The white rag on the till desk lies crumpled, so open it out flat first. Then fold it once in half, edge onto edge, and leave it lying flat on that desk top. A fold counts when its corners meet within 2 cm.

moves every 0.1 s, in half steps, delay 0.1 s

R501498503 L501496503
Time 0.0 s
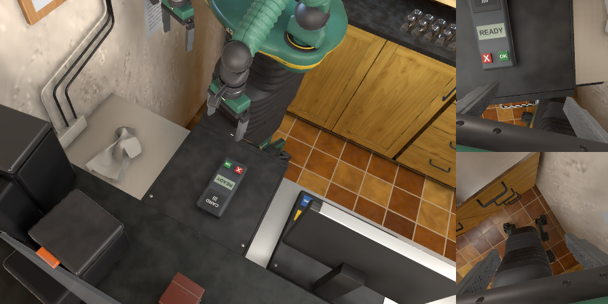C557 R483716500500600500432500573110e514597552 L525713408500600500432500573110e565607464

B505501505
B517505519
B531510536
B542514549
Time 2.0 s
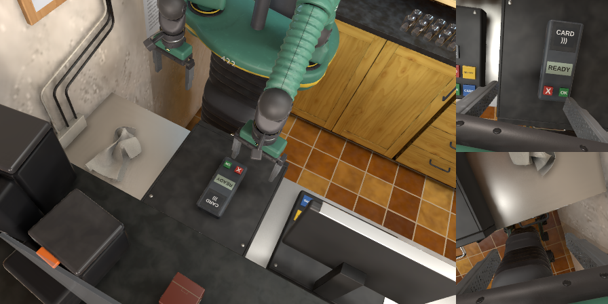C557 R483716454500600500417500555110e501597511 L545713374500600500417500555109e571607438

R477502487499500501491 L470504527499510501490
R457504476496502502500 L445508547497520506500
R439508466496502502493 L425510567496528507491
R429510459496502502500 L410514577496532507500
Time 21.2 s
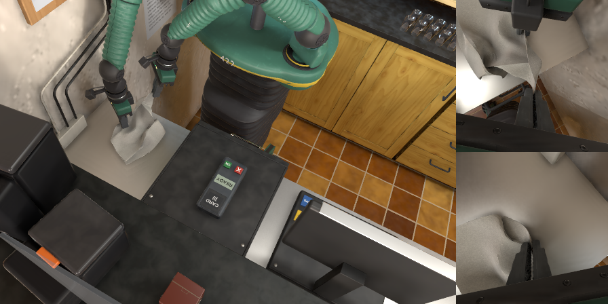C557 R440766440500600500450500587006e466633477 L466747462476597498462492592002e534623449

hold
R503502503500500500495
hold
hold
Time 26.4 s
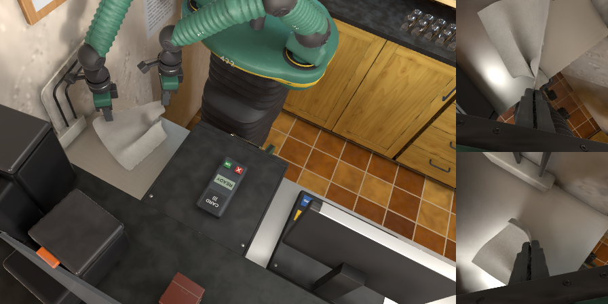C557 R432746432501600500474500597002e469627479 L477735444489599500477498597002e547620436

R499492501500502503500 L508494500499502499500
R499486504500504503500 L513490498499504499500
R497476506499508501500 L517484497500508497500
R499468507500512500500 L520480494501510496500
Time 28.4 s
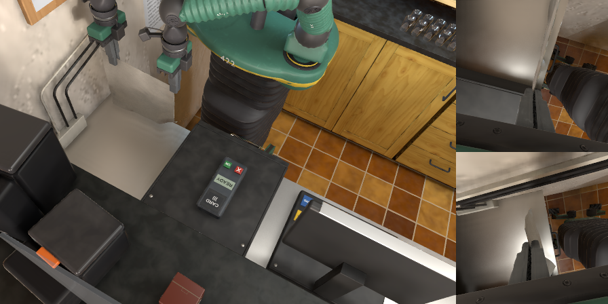C557 R439702454501600499545500589002e490601505 L487702430499600501542500591002e563613432

hold
hold
hold
hold
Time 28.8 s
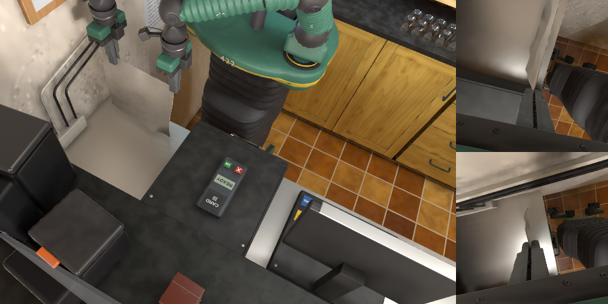C557 R439703454501600500545500589002e489601504 L487702430499600501542500591002e563613432

hold
hold
hold
hold
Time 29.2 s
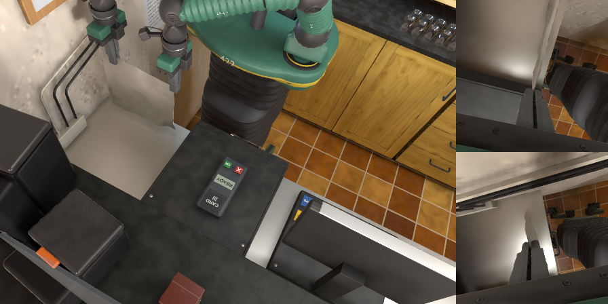C557 R439703454501600500545500589002e489601504 L487702430499600501542500591002e563613432

hold
hold
hold
hold
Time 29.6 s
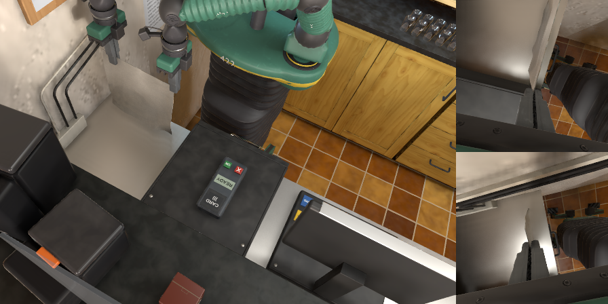C557 R439703454501600500545500589002e489601504 L487702430499600501542500591002e563613432

hold
hold
hold
hold
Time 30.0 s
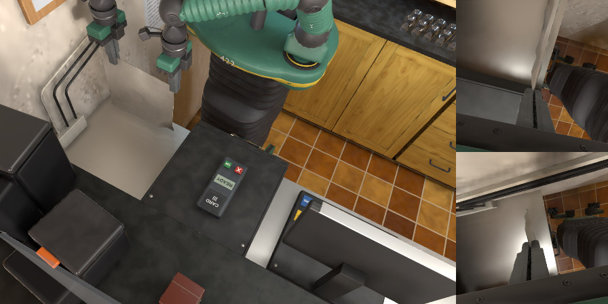C557 R439703454501600500545500589002e489601504 L487702430499600501542500591002e563613432

hold
hold
hold
hold
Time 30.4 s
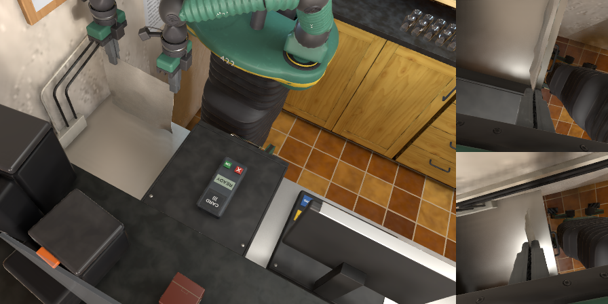C557 R439703454501600500545500589002e489601504 L487702430499600501542500591002e563613432

hold
hold
hold
hold
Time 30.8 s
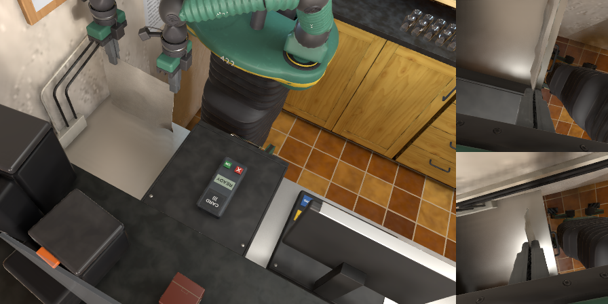C557 R439703454501600500545500589002e489601504 L487702430499600501542500591002e563613432

hold
hold
hold
hold
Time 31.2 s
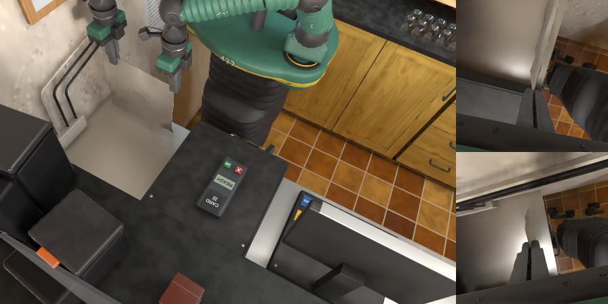C557 R439703454501600500545500589002e489601504 L487702430499600501542500591002e563613432

hold
R502496504501500501500 L506500500
R508500515503500500500 L512500511503500497500
R518502530507500498500 L522500526507502495500
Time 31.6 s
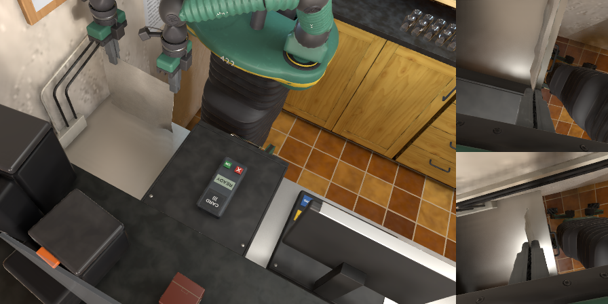C557 R440703456501600501545499589002e490601505 L488703432500600502542498591002e563613432

R532508554511500497500 L536500550511502494500e511498497
R542514572517500494500 L545502569514504491500
R544530573515500492500 L545516569514504491500
R535548560514500494500 L538536557512502492500
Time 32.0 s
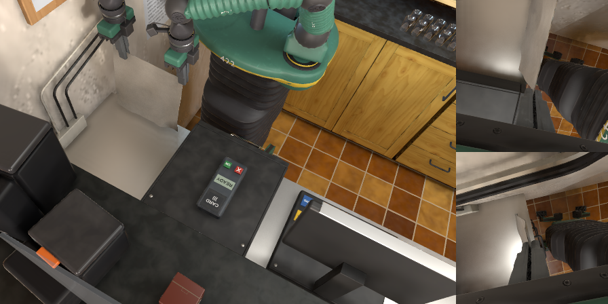C557 R448708469506599510545488589002e492599508 L496705445505599511544488589002e566612432

R518570530510500495500 L520560529510502495500
R501582499 L501576496506502497500
R486582468503500500500 L484580464
R474576449 L474576443
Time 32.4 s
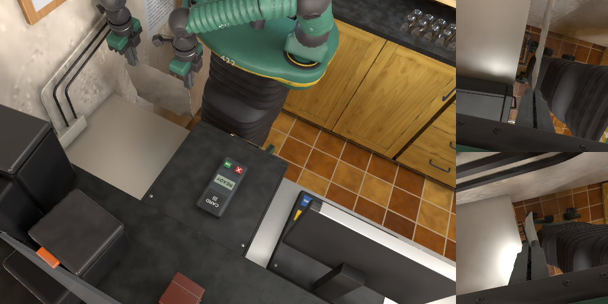C557 R448723468508599514545484588002e486604499 L495719444507599515545483588002e561618427

R469572436e451556433 L470572432
R466568431e452560437 L469568428
R466564428494500503500 L466566425497500503500
R463562425493500505500 L464564421494500503500e468568470
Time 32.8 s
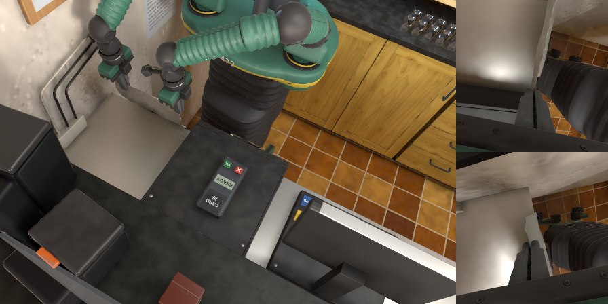C557 R441738454508599514545484588002e477617485 L488734429507599515545483588002e553631420

R462560424493500505500 L463562419492500503500e469568477
R462558424492500506500 L461558418490498505500
R462556424489500506500 L461558418489498506500
R462552424489500506500 L464554421489500506500
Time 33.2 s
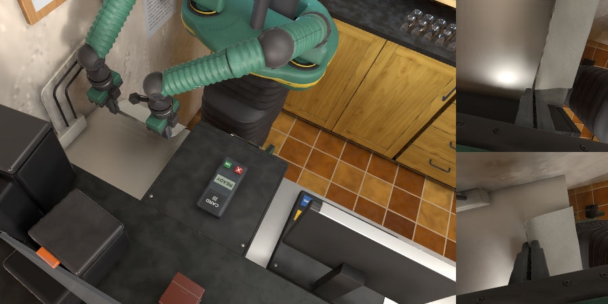C557 R433750437505599510545489589002e470631475 L479747412505599511545488589002e546645416

R465546429490500505500 L468548429490500505500
R469540436492500506500 L471542435490500505500
R474534443492500506500 L475536442490500505500
R475530447493500505500 L478530447492500503500
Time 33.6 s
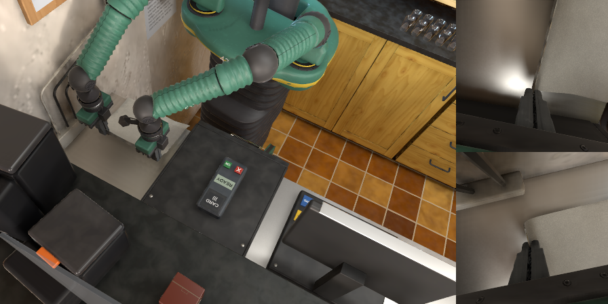C557 R426760424502600505545495589002e466646469 L472756399502600506545494589002e540657416

R477526451493500505500 L480526451493500505500
R478524456493500505500 L481526455493500505500
R485516467494500503500 L486520465492500503500
R491510478496500502500 L493512478
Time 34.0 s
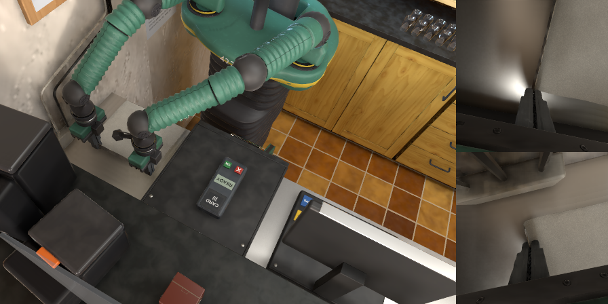C557 R421765414501600501545498589002e464657466 L468762390500600502545498589002e536667418

L500502489
hold
hold
R501496501
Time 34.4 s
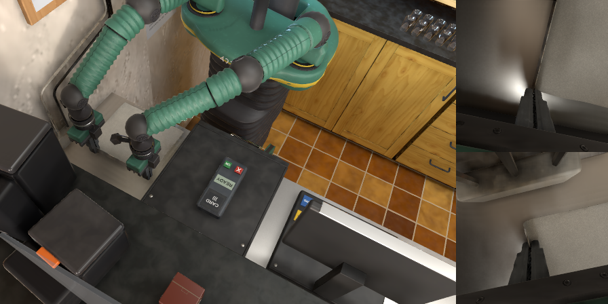C557 R420766413500600500545500589002e464659466 L467762388500600501545499589002e535668419

hold
hold
R500496497499500501518 L500498497500500500518
R497496492499500501523 L498496493500500500524
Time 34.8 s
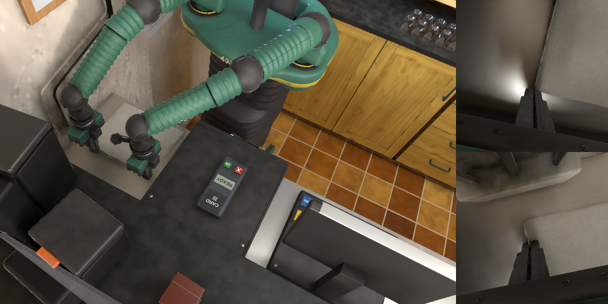C557 R420766412500600500545500589011e464660466 L467763388500600501545499589006e535669419

R497494492 L498496493499500501500
R498494493499500501515 L498494493497500503519
R498490490496500502500 L498492490496500502500
R498484490494500503516 L497486489494500503516
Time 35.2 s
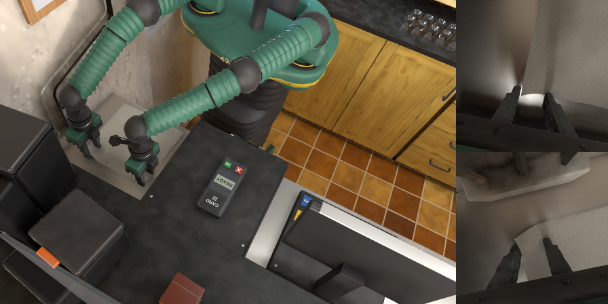C557 R419765410499600498545502589040e463661466 L466762386499600499545501589039e534670420

R497470494 L497478494
R500456503500500500513 L502466504500500500514
R508442524504500498500 L509456525
R515438546506500497509 L516450547504500498508
